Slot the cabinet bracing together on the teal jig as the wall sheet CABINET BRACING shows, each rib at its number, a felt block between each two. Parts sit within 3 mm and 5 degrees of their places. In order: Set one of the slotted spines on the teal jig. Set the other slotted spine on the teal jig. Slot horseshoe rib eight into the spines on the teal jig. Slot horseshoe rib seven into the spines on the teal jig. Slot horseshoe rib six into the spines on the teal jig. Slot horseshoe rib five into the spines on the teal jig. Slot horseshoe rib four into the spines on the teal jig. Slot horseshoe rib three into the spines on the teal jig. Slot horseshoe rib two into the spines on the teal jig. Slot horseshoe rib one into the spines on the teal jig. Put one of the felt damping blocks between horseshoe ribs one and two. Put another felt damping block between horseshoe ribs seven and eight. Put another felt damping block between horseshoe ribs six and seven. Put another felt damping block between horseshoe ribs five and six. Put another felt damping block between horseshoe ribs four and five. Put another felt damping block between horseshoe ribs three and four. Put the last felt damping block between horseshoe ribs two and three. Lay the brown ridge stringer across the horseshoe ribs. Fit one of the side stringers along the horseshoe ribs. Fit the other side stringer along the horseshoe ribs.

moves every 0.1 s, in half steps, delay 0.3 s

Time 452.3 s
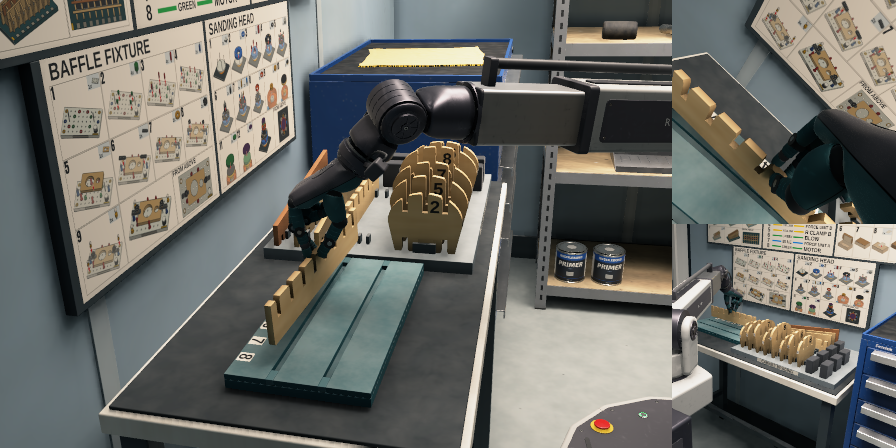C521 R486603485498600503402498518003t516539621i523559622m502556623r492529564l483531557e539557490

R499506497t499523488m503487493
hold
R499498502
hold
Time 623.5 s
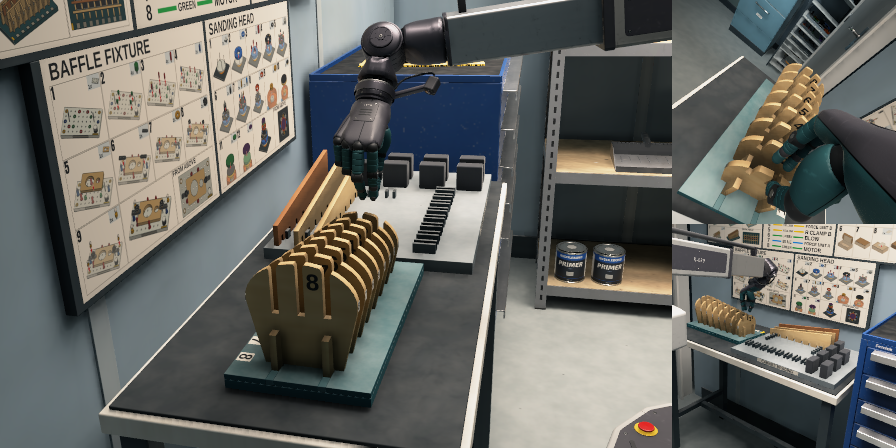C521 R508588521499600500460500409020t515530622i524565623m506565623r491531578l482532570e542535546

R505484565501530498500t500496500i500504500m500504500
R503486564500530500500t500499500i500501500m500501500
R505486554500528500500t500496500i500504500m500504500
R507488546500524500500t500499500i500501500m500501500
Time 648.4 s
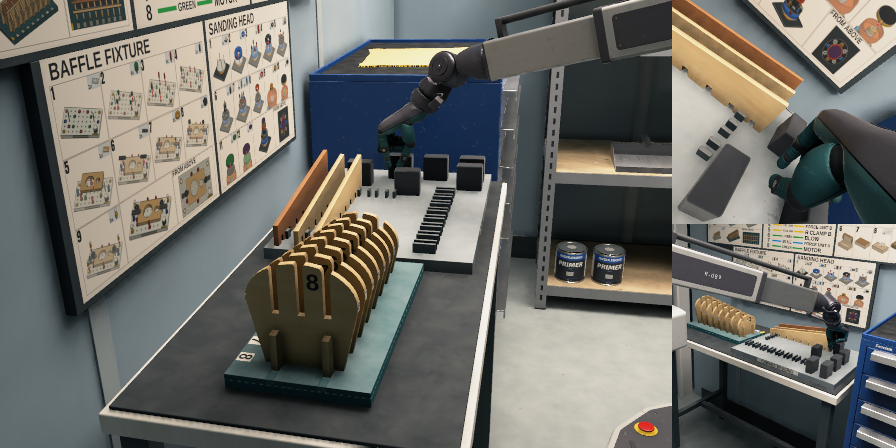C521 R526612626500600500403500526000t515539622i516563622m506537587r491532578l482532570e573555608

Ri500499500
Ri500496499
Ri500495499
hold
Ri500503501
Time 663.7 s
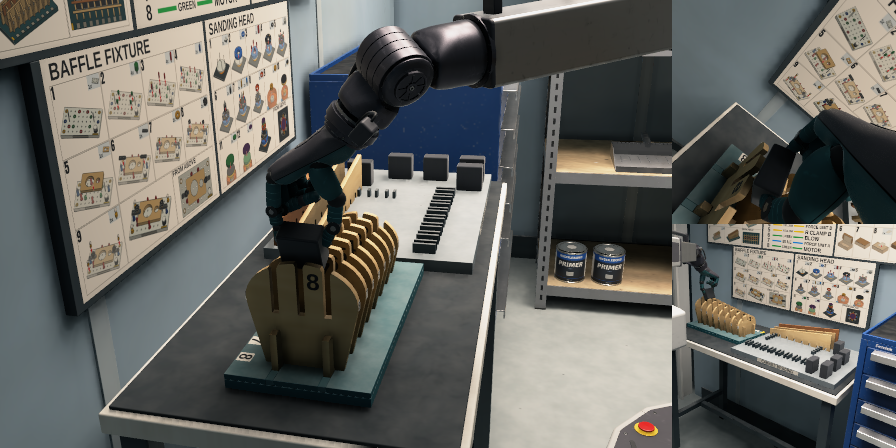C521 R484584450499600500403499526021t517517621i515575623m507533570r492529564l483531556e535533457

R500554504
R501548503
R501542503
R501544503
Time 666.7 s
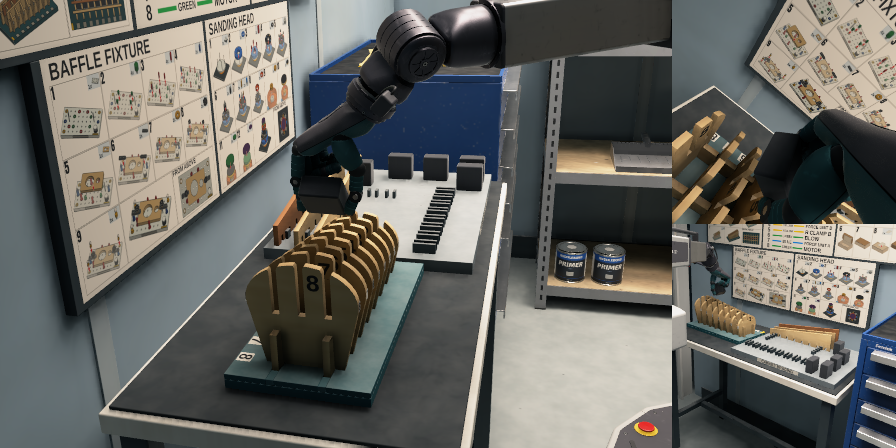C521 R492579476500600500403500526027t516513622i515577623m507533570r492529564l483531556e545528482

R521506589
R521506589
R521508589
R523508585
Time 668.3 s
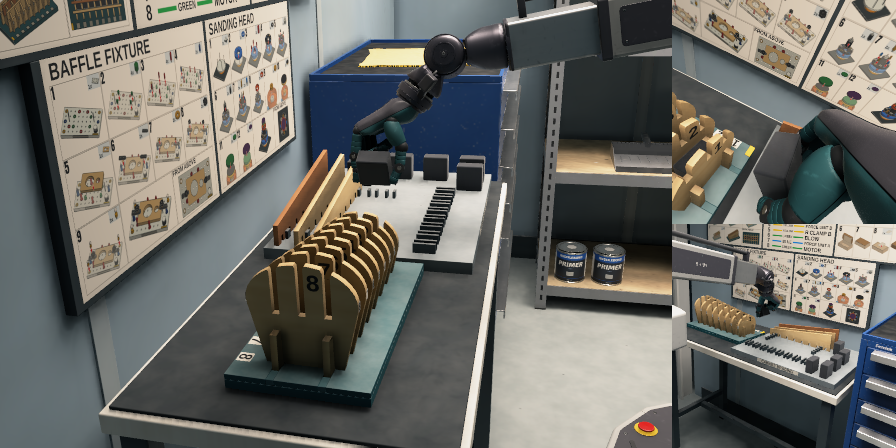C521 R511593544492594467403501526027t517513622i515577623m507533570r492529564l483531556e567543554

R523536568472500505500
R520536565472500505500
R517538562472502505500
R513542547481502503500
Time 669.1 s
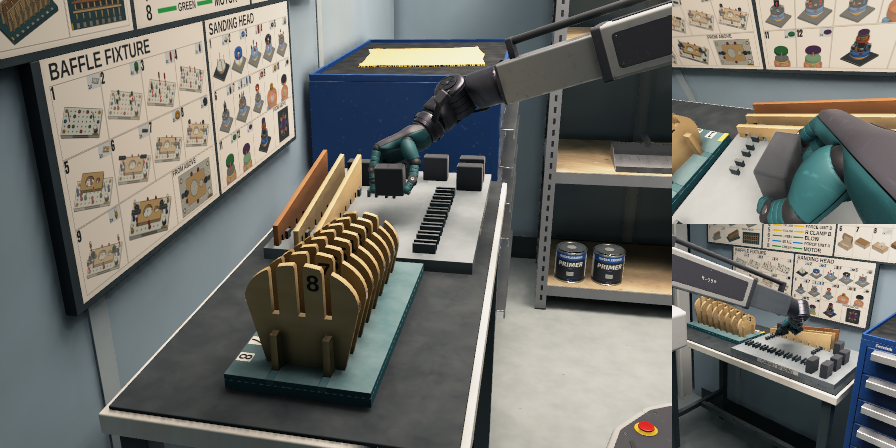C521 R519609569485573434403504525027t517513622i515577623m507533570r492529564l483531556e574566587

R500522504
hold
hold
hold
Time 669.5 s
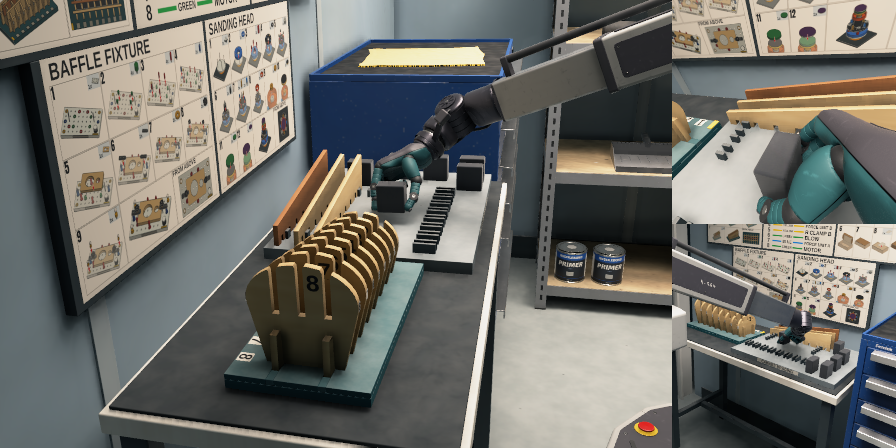C521 R519617571485573433403503525027t517513622i515577623m507533570r492529564l483531556e574573589

hold
R498502499
R499502497
hold
hold
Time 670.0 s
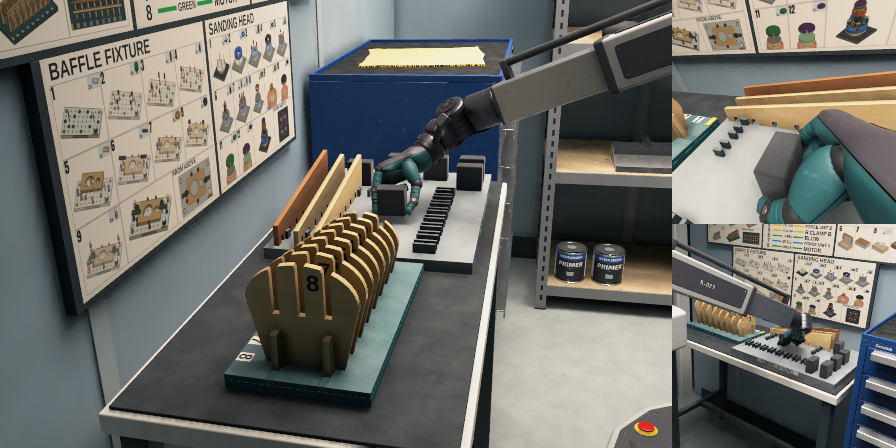C521 R519618571485573434403503525027t517513622i515577623m507533570r492529564l483531556e574573589

hold
R498504499
R498510499
R498512499
R497512501
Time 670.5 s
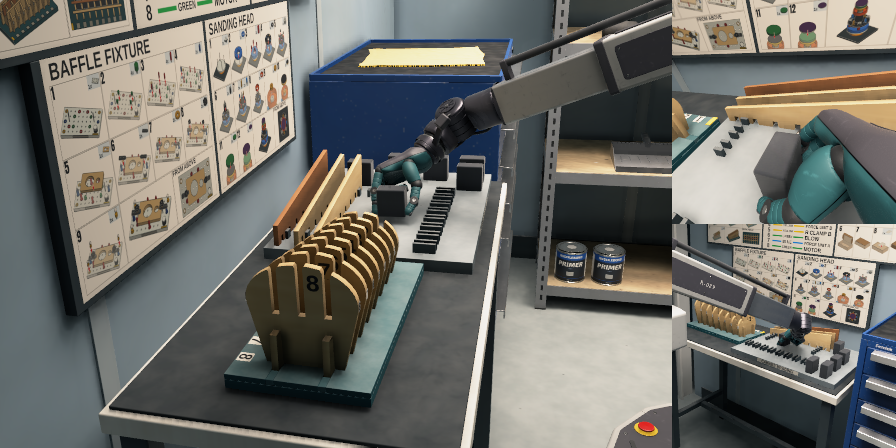C521 R519618571485573434403503525027t517513622i515577623m507533570r492529564l483531556e574573588

R499510502
R499508502
hold
R500502500
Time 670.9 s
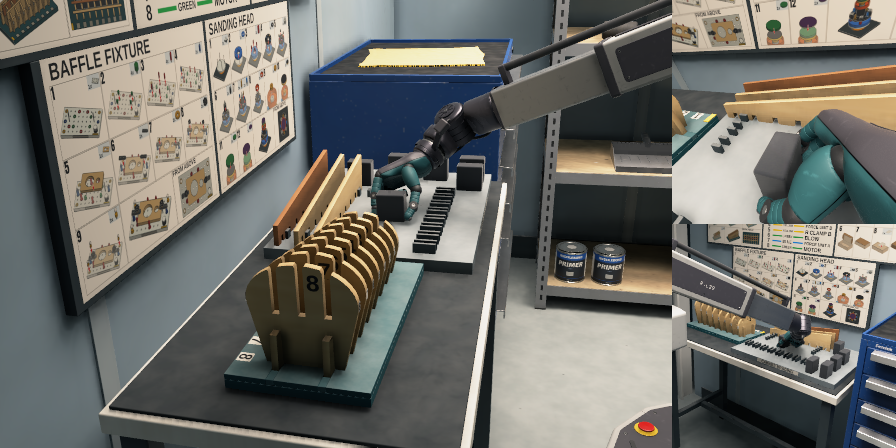C521 R519621571485573434403504525027t517513622i515577623m507533570r492529564l483531556e574576588

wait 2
Rt500513498i501488499
Rt500504500i500496500r500500499
Rt500499500i500501500r500499500l500499500
Rr499500500l499500500
Rt500499500r500501500l500501500
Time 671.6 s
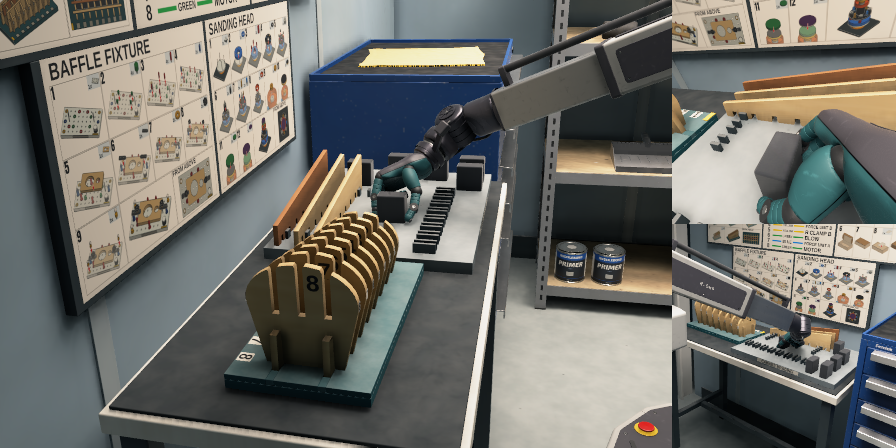C521 R519621571485573434403503525027t517513622i516577623m507533570r492529564l483531556e574576588

Ri500501500r500501500l501501500
Rt500497500i500503500l501500500
Rt500496500i500506500m500500505r500500503l500499504
Rt499498500m500501511r500501507l500500508
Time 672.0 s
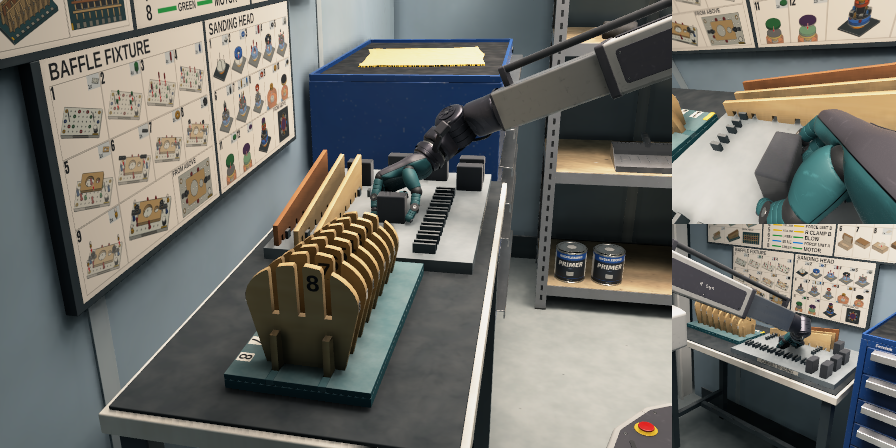C521 R519621571485573434403503525030t516511623i516579623m507533570r492529564l482532556e574576588

Rt499501500m500502511l500500506
Ri499500500m499503509r499501505l500501507
Rm499502506r499501503
Rm499502504r500501503l500500502
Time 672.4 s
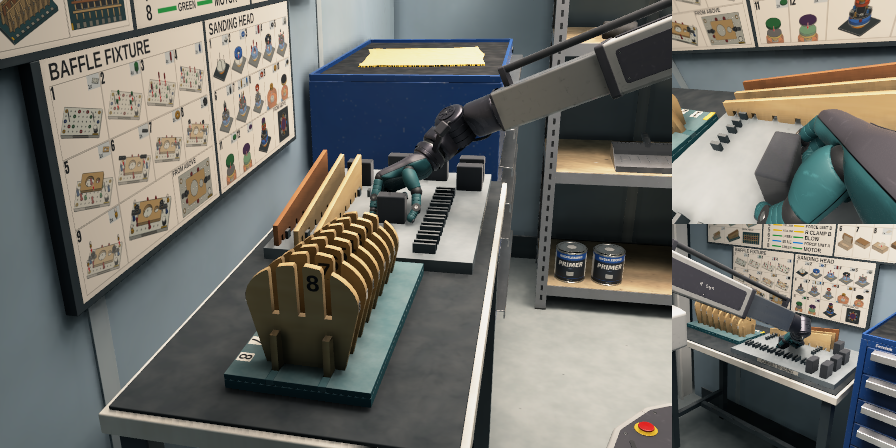C521 R519621571485573434403503525036t516508623i516585623m507533578r492530570l482531562e574576588

Rm500501503r500501503l500501502
Rl500501502
R499500502t499499500i500501500r500500503l500501504
R500496506
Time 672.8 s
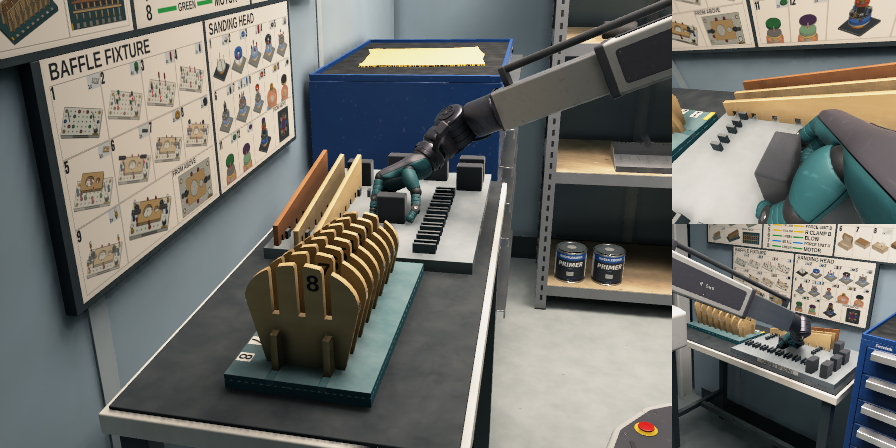C521 R519621571485573434403504525036t515510623i515585623m506536586r491531576l482532567e574576588

R500490511t500498500i500502500r500500501
R503482519t500497499i500503499
R505474524t500499500i500501500l500500501
R506470522505500498500t500496500i500504500
R505468519514500497500
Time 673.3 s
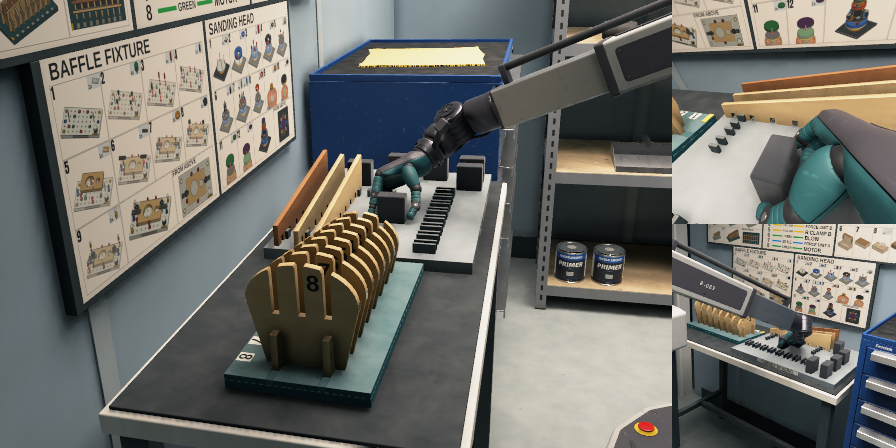C521 R519619573485573434403503525039t515508622i515587623m506536587r491531578l482533570e574574590

R503466514521498496500
R501468507526498494500
R499470502529500493500
R498476499529500493500
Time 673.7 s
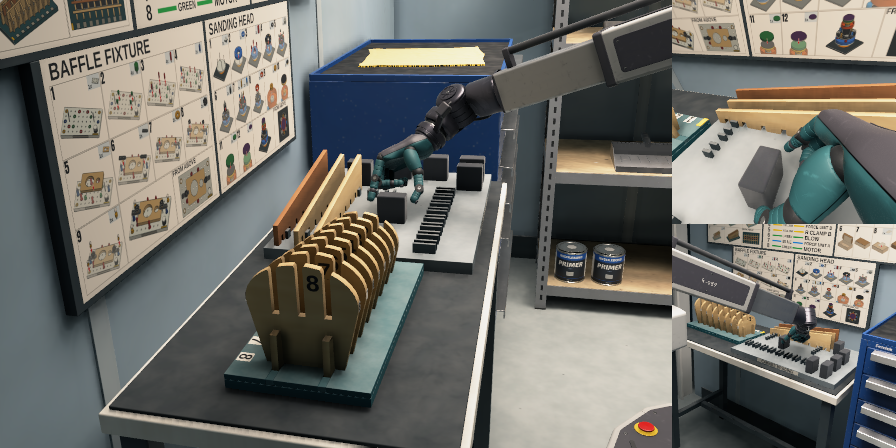C521 R521612578487580441403503525044t515505622i515590622m506536587r491532579l482532570e575565591

R497486492528500495500
R496492483528500495500
R497494481529500493500
R495496481529498493500
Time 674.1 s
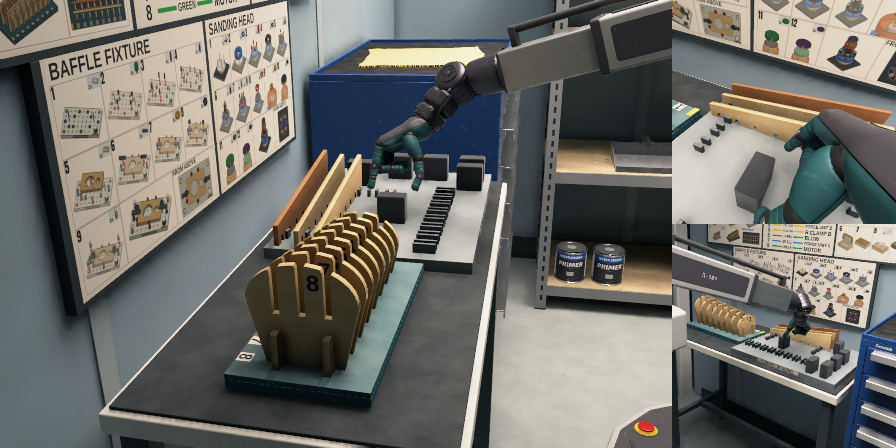C521 R521608578491591460403502526044t515504622i515590622m506536587r491532579l482532570e574556583

R495498481529498493500
R496498483528500495500
R496498483526500496500
R495498485522500494500
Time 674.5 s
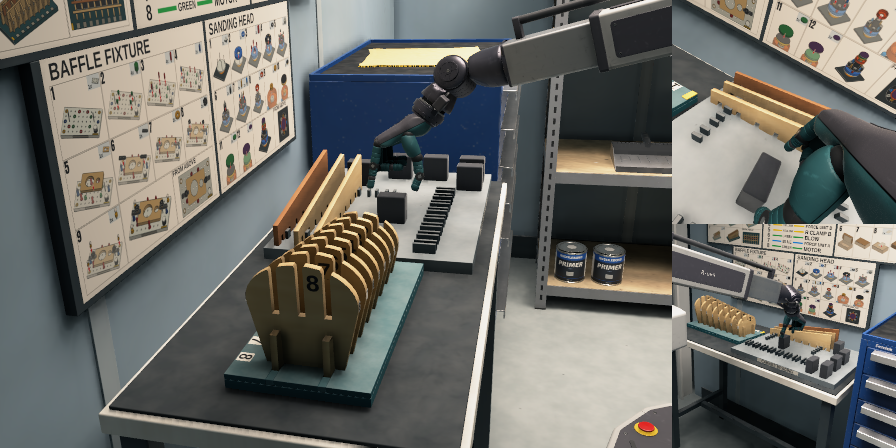C521 R520607574496598481403501525044t515504622i515590622m506536587r491532579l482532570e572551572

R496498490517500496500
R496498494512500498500
R497500497
hold
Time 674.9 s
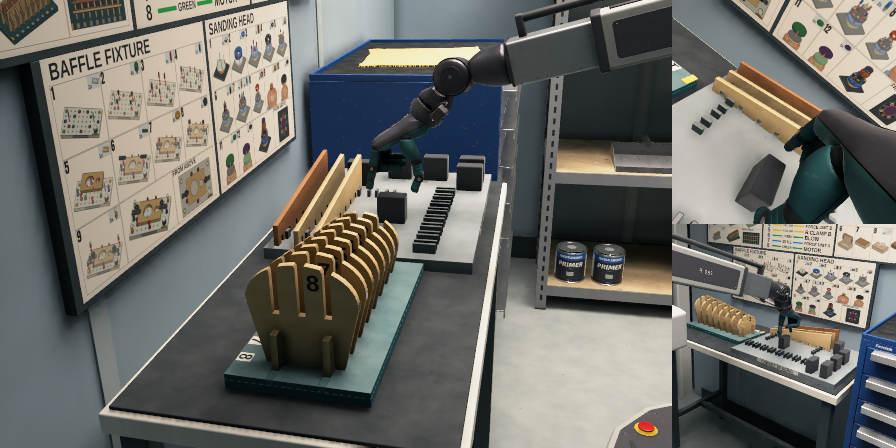C521 R520606572499600498403500526044t515504622i515590622m506536587r491532579l482532570e571550562

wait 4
R499502502
hold
hold
R500500500
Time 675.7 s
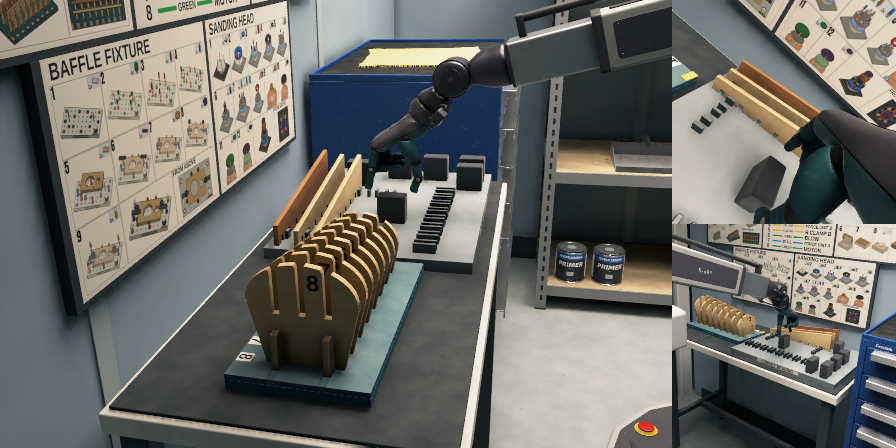C521 R520606571500600500403500525044t515504622i515590622m506536587r491532579l482532570e570550561

hold
R500506500
R501512503
R501516503
R502518501
R500516500
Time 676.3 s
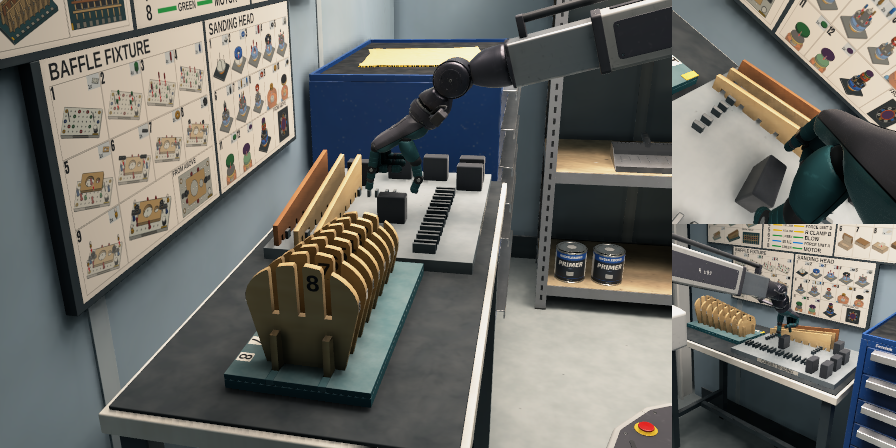C521 R520607571500600500403500525044t515504622i515590622m506536587r491532579l482532570e571551561

R500510500
hold
R499502502
hold
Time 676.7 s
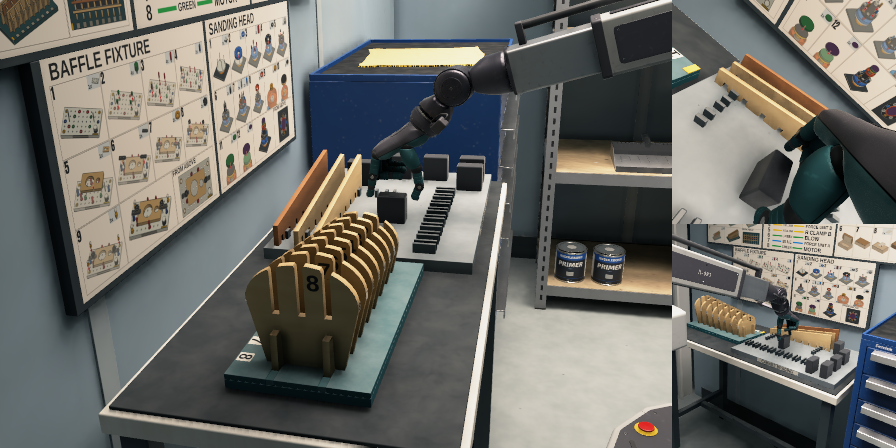C521 R520611572500600500403500525044t515504622i515590622m506536587r491532579l482532570e571554561

hold
Rt500503499i500498500
Rt500506500i500495501
Ri500497501
Rt500503500i500497500
Ri500495501
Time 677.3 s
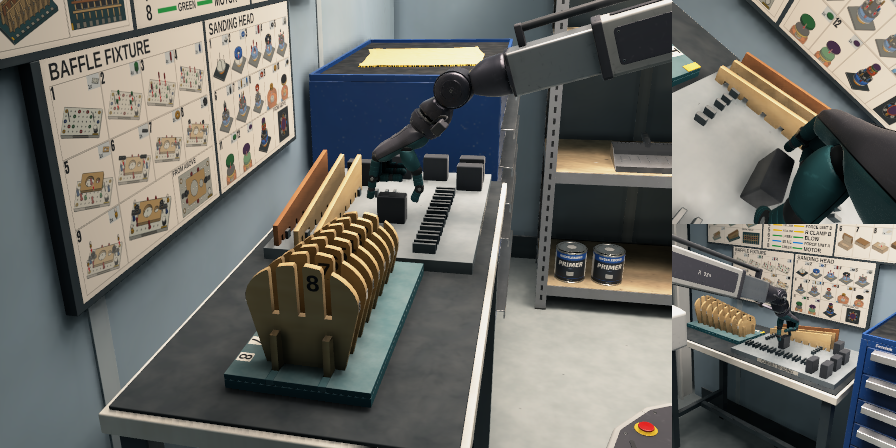C521 R520611572500600500403500525040t515507622i515588622m506536587r491532579l482532570e571554561

hold
Rt500501500i500493500
Rt500502500i500496500
Rt500503500i500497500
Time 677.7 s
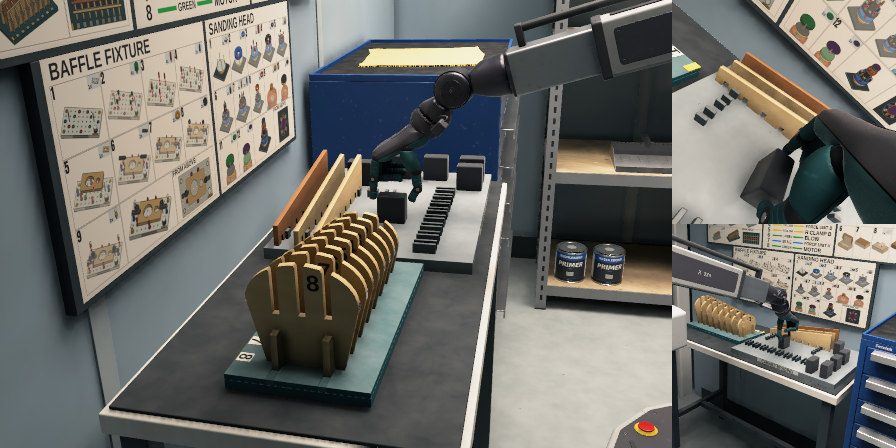C521 R520611572500600500403500525034t515510622i515583623m506536587r491532579l482532570e571554561

Rt500503500i500496500
Rt500501500i500498500
Rt500506500i500493500m500500499r500499498l501500499
Rt501512498i501487499m500498496r500499496l501499496
Rt501515498i501484499l502499496
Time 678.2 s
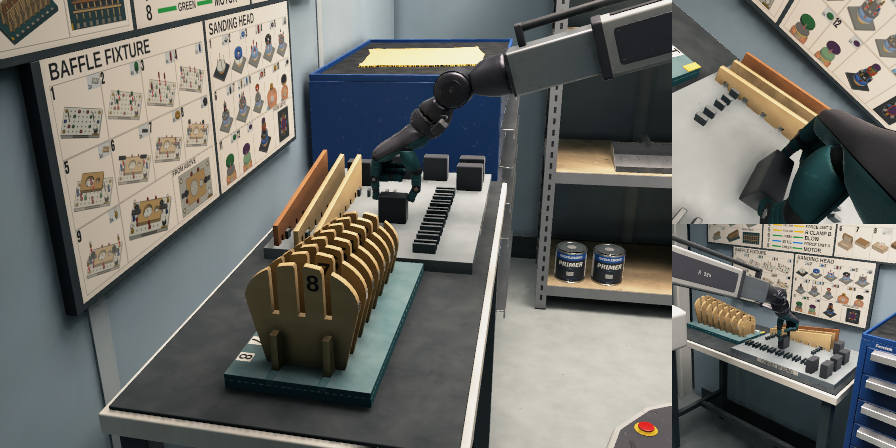C521 R520611572500600500403500525030t515512622i515579623m506536587r491532579l482532570e571554561

Rm500498496r500499496l502499496
R500498500t501516497i501483498m500498496r500499496l501499496
R498488499m500498496r500499496l501499496
R498476499m500499496r500499496l501499496
R499460497m500499496r500499496l501500496
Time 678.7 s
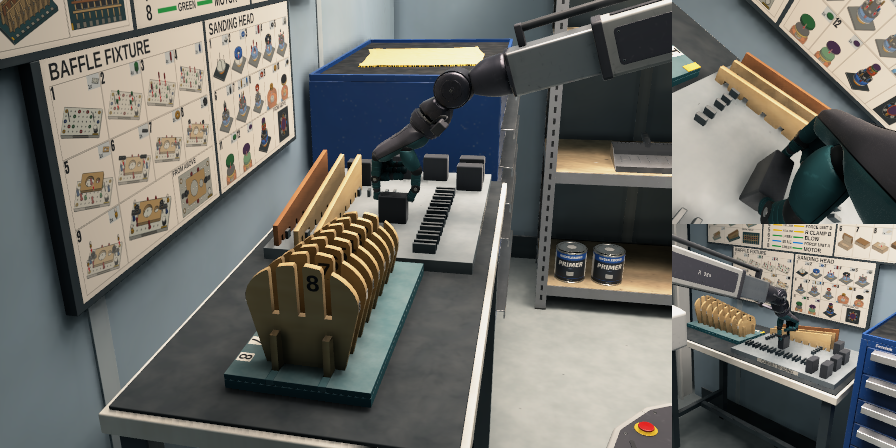C521 R520611572500600500403500525027t515513622i515577623m506534582r492530574l483531565e571554561

R497448492i502483498m500499496r500499496
R491444470m500499496r500499496l500500498
R484450445m500499496r500499496l500500498
R476456427
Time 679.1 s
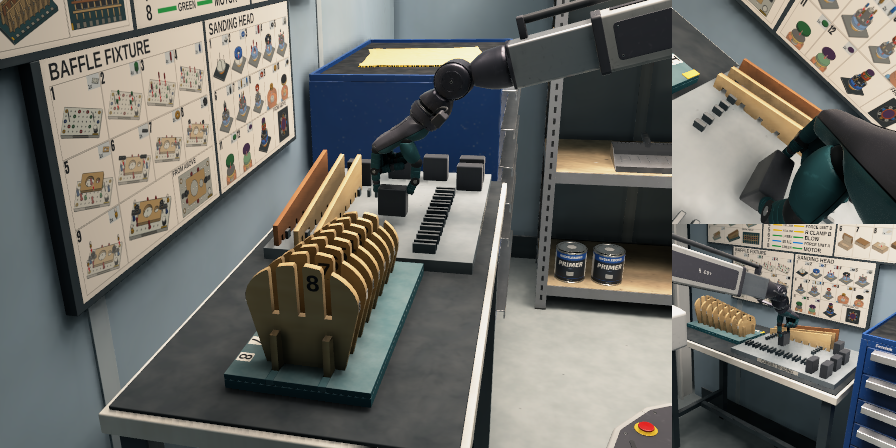C521 R520604571500600500403500525026t515514622i515577623m507532577r492529570l484530560e571547560

R471460418500502500500m500501498r500500497l500501499
R469462415
R468462417498502499500m500501498r500501498
R474462417
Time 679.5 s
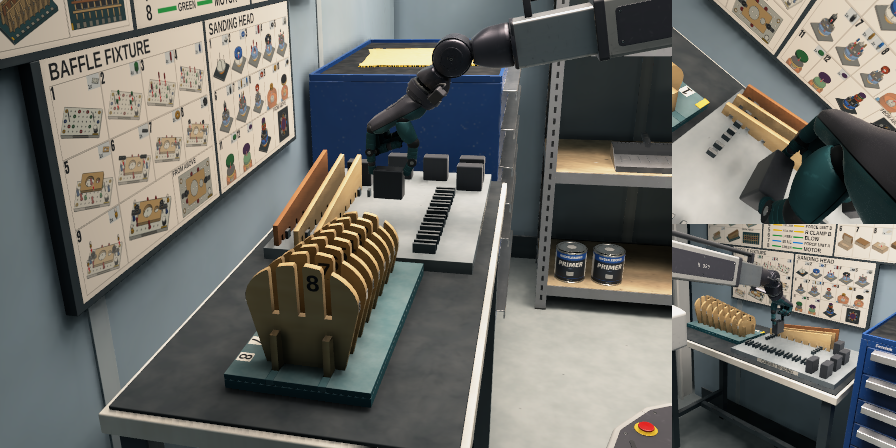C521 R516593558500600500403500526025t515514622i515577623m507531572r492528566l484530557e567538547

R478460419
R475460416500500500500
R472464412
R472474408
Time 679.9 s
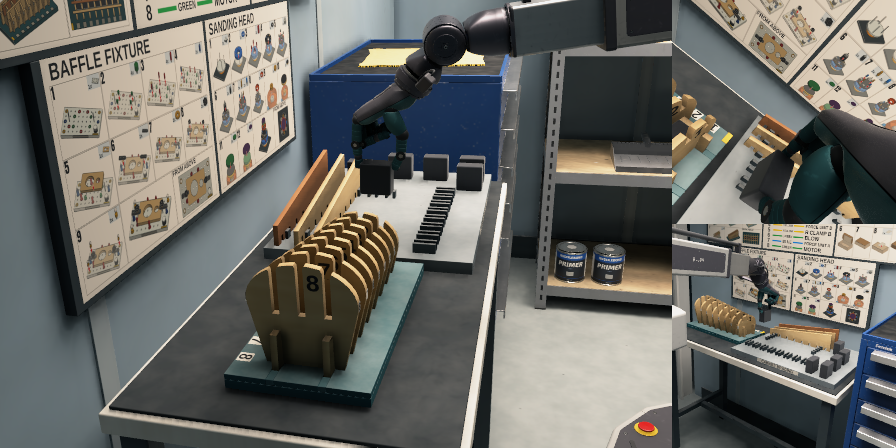C521 R510585539500600500404500527026t515514622i515577623m507532570r492529565l483531556e562531532

R471482410
R469490409498500499500
R468494411
R472494412
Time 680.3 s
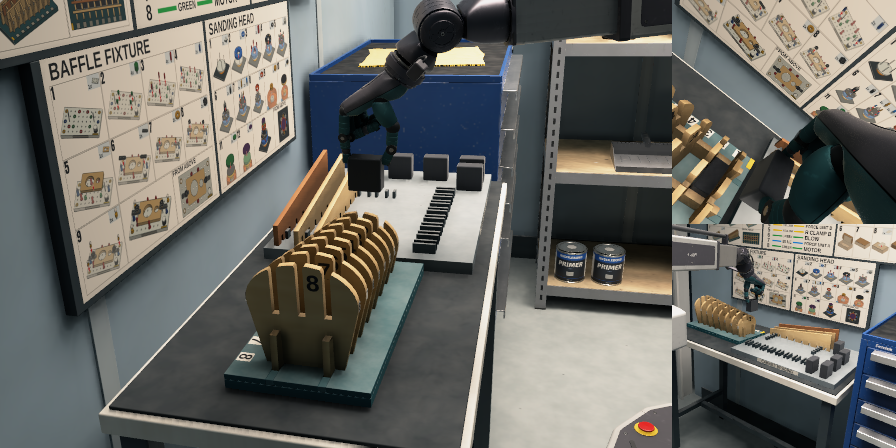C521 R504578519500600500404500528026t515514622i515577623m507532570r492529565l483531556e556525514

R474494413t500515497r500500498
R473496410
R471496405
R471494405
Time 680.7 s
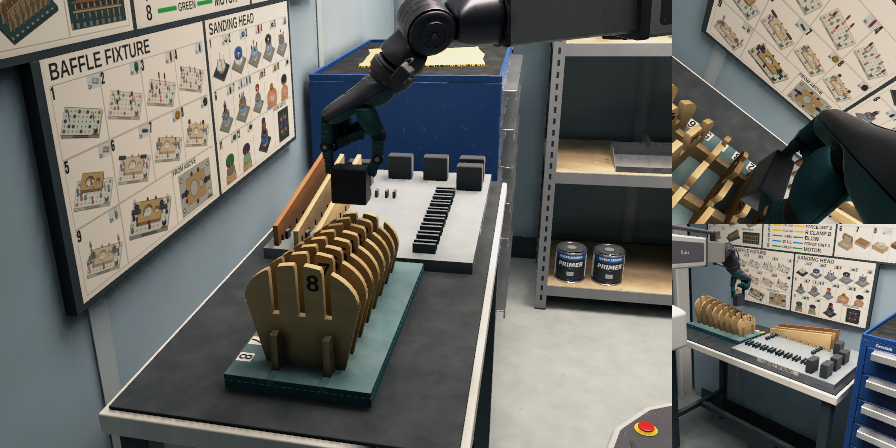C521 R498576498501600500404501528026t515514622i515577623m507532570r492529565l483531556e549524497

R472492408
R474490413
R475490416
R478492428
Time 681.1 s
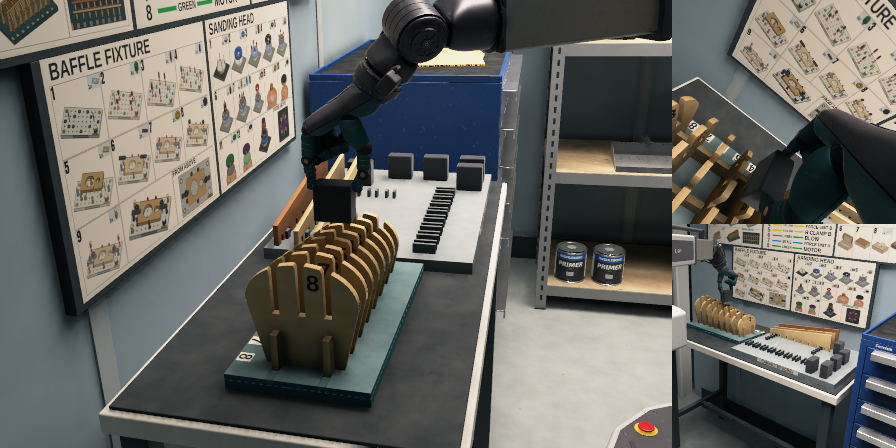C521 R492575477501600500404501528026t515514622i515577623m507532570r492529564l483531556e542523479

R478494439
R484500456
R488506467
R492508477
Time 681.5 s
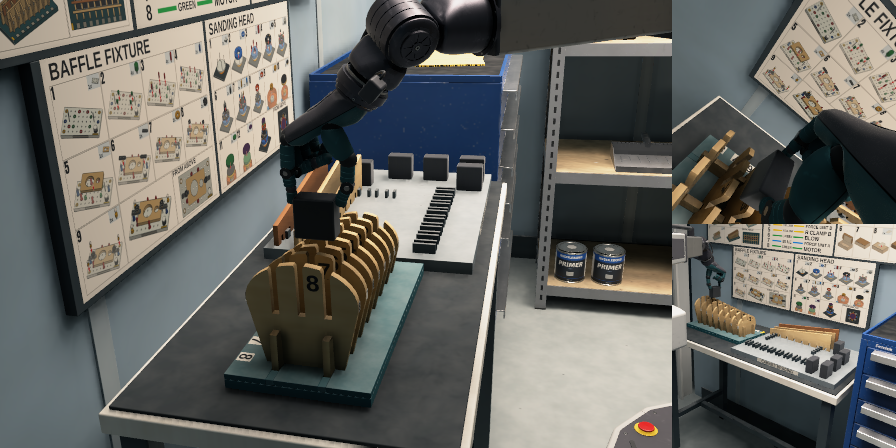C521 R487573459501600500404501528026t515514622i515577623m507532570r492529564l483531556e537522464

R493508486
R496504494
hold
hold
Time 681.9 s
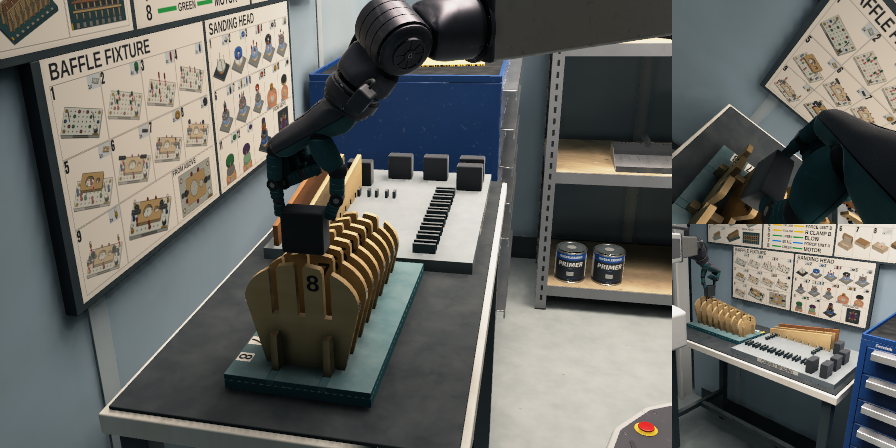C521 R484574452501600500404501528026t515514622i515577623m507532570r492529564l483531556e534523458

hold
hold
hold
R498498504
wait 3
R502502501
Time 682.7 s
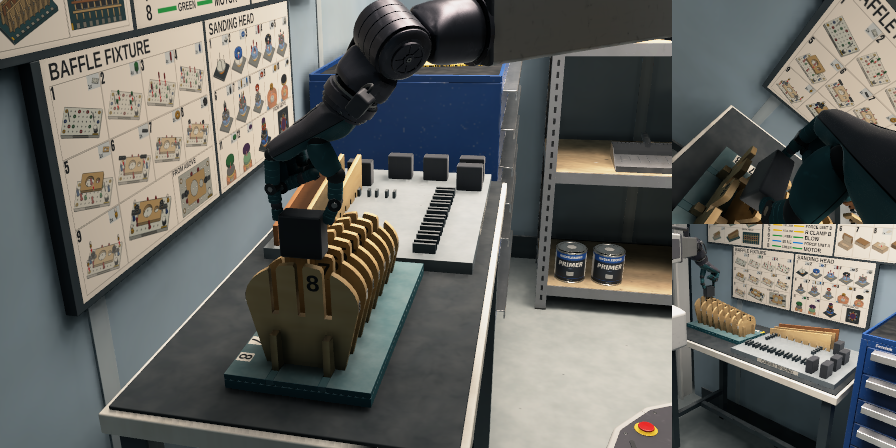C521 R484575452500600500404501528026t515514622i515577623m507532570r492529564l483531556e534523458

R502504501
R502510501
R501516503
R501522503
R501528503
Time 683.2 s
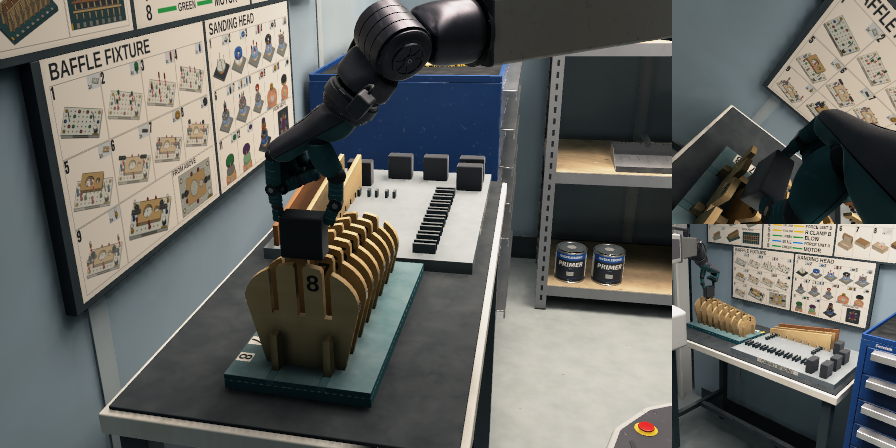C521 R484576451500600500404501528026t515514622i515577623m507532570r492529564l483531556e535525458

R501532503
R501536503
R499536502
R497534503
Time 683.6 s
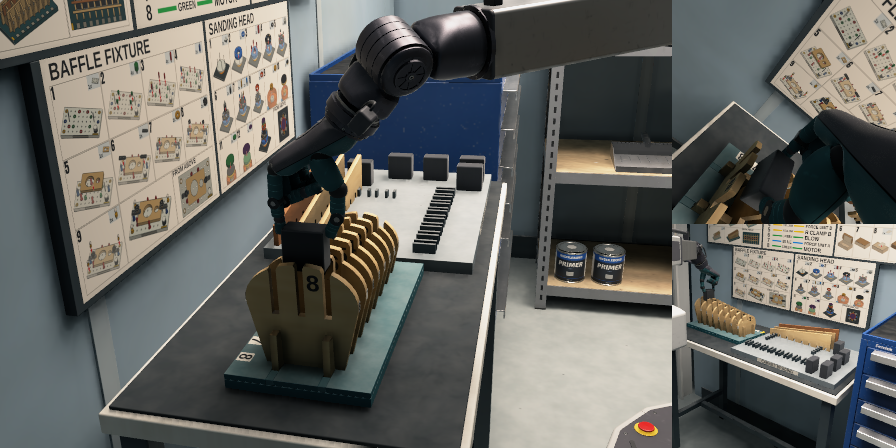C521 R485581452501600500404501528026t515514622i515577623m507532570r492529564l483531556e535530458

R497536503
R498534504
R501530503
R501524503
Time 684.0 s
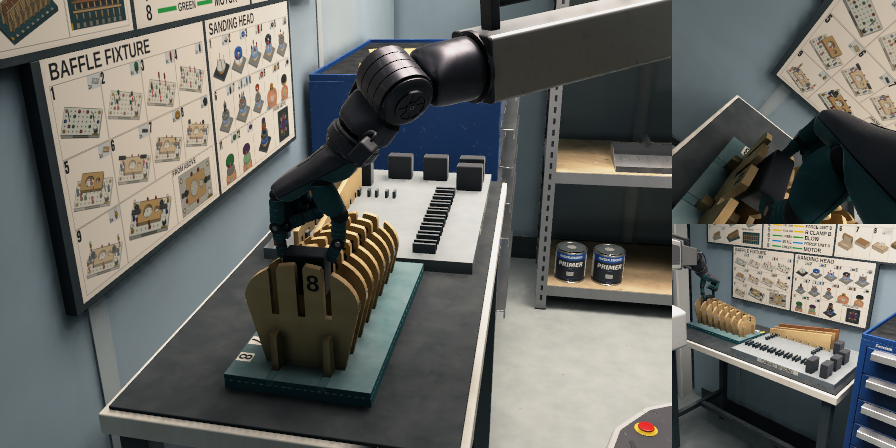C521 R484589452501600500404501528026t515514622i515577623m507532570r492529564l483531556e534537458

R500516500
R500510500
R501506503
hold
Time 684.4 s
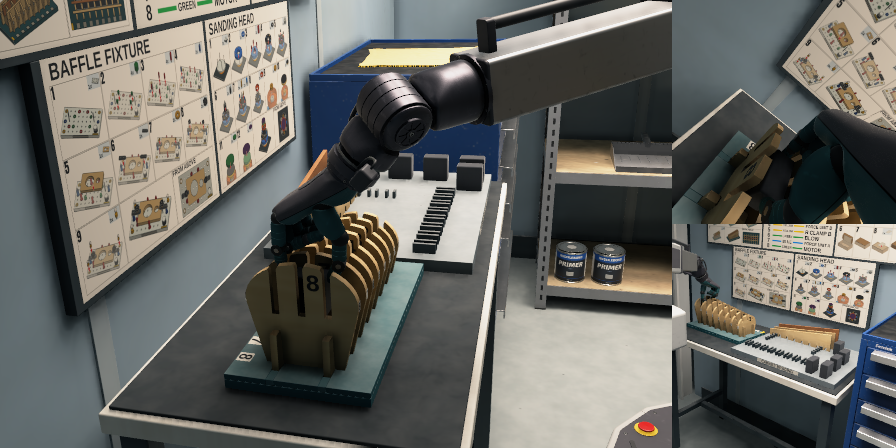C521 R484596452501600500404501528026t515514622i515577623m507532570r492529564l483531556e535542458

R499500502
hold
Rt500512498i502487499
Rt500504500i501496500r500500499
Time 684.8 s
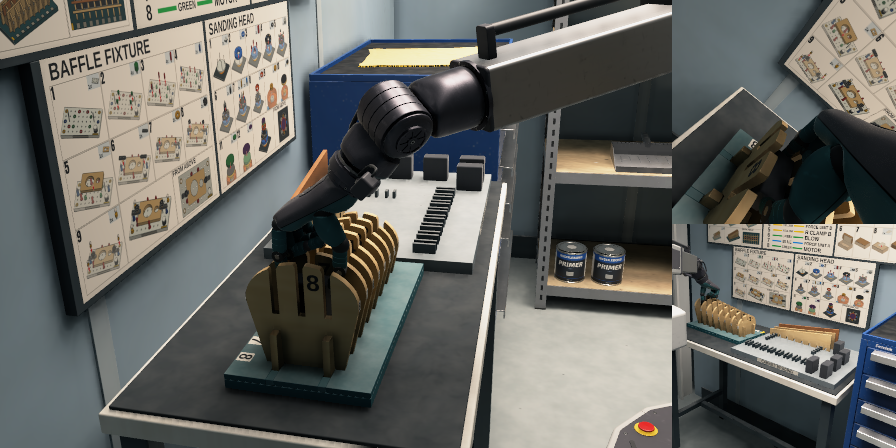C521 R485597452500600500404501528026t515514622i515577623m507532570r492529564l483531556e535543458

Rt500499500i499500500r500500501
Ri499500500r499500500
Rt500499500i500501500r500500499
Rr500500499
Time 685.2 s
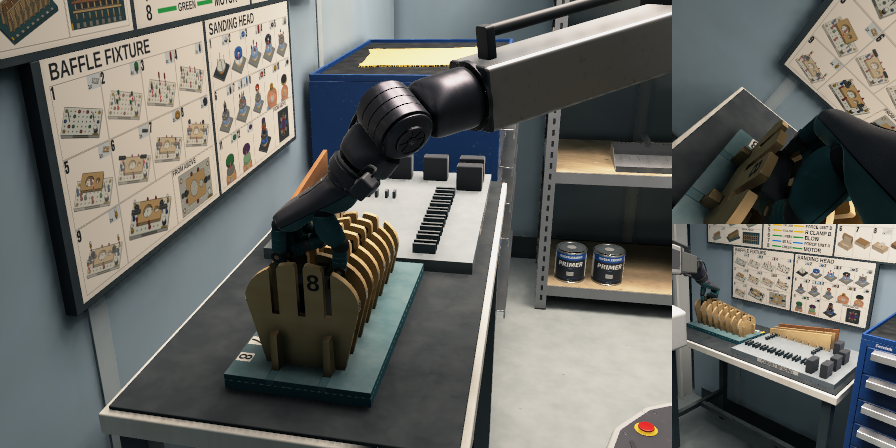C521 R485597452500600500404501528027t514513622i516578623m507532570r492529564l483531556e535543458

Rt500497500i500502500
Rt500494499i500507499m500500505r500500503l500499503
Rt500493499i500509499m500502508r499501506l499500505
Rt500497500i500506499m500501512l499501509
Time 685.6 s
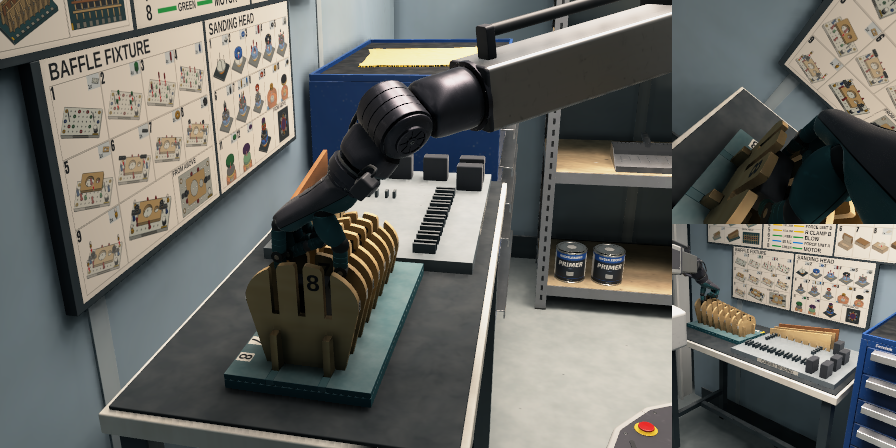C521 R485597452501600500404501528030t514511622i515580623m507532570r492529565l483531556e535543458

Rm500504514l500500506
Rt501501500m499505512r500501503l500500506
Rr500501503l500500505
Rt500501500m500503505r500501503
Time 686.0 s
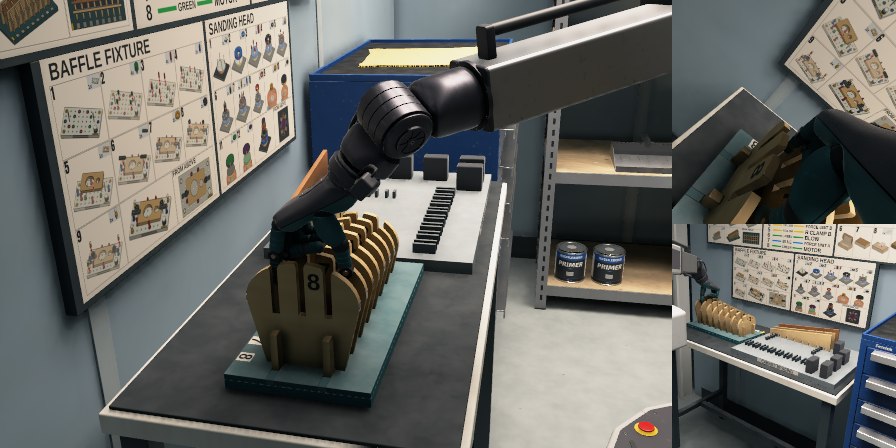C521 R485597452500600500404501528041t514505622i515588622m507533581r492529571l482531563e535543458

Rr500501503
Rr500501503l501501502
hold
Rm500500499l500501502
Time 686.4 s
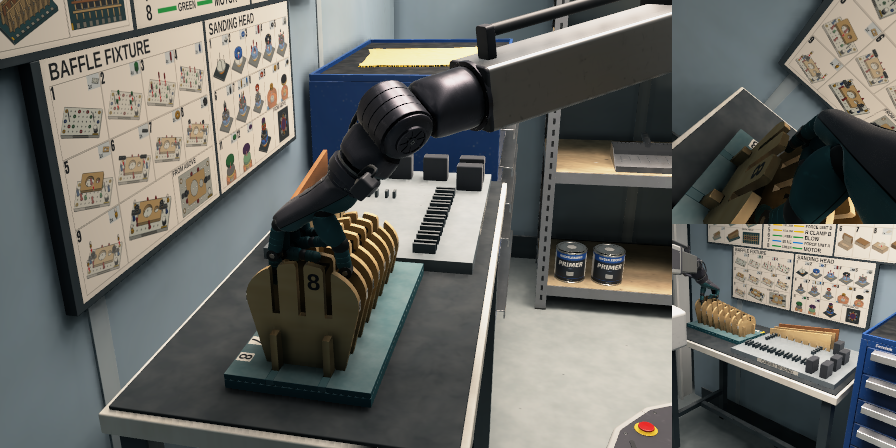C521 R485597452500600500404500527042t515506622i515588622m506538592r492531577l482531569e535543458

Rm499500498
Rm499500499l500501501
Rm500499498
Rm500499498
Rm500499497
Rm500499498
Rm500499498
hold
hold
Rm501499500
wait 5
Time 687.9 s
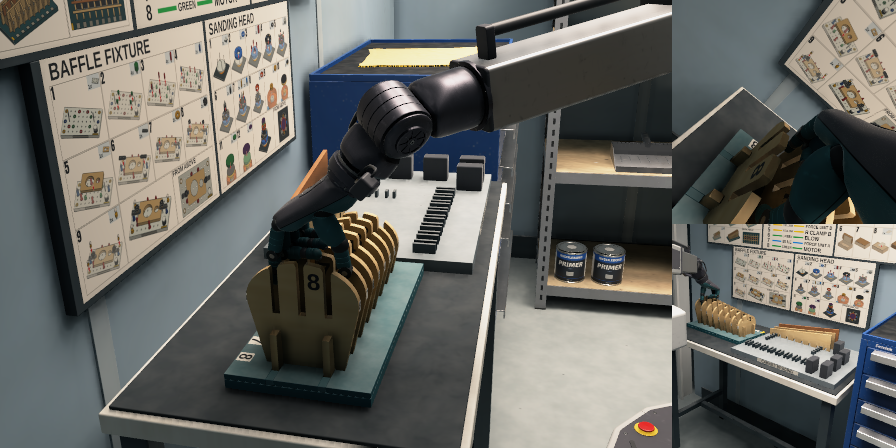C521 R485597452501600500404501528041t515506622i515588622m506536587r492532578l482532570e535543458

hold
hold
Rm499500500
hold
Rm499501501
Rm500501501
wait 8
Rm501500500
hold
hold
hold
hold
R499488502
R500474500m499500500
R499458502
R500446506
R505444519
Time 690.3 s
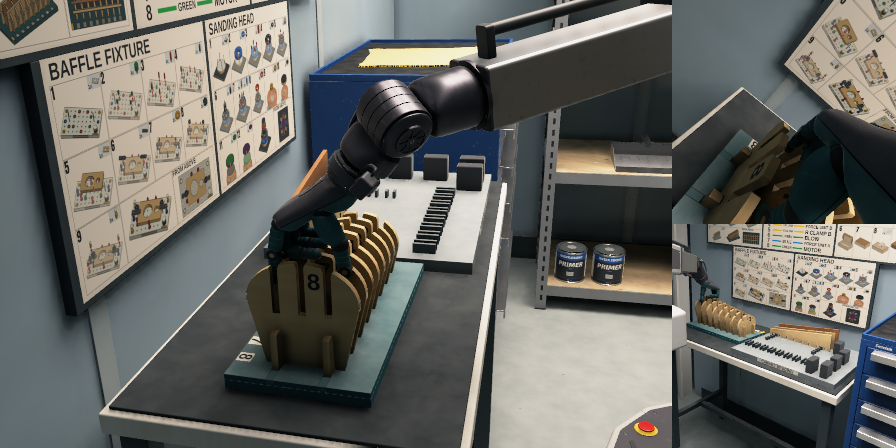C521 R484595452501600500404501528041t515506622i515588622m507537587r492532578l482532570e535540458

R510450537
R519474562
R523496584
R525506595
